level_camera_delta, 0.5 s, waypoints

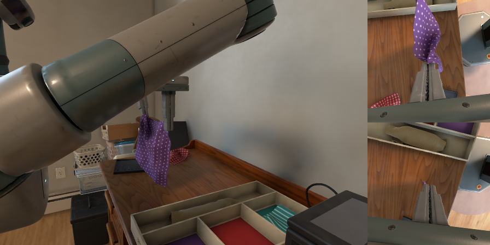R -48 143 691, 1 100 -2, -85 0 -53, 2. L -159 136 867, 20 93 -31, -85 0 -53, 3. Base. Camera 423, 0 18 98, 100 -2 0

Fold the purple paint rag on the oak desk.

R492493494493501496498 L494502497499500500497 B500500500
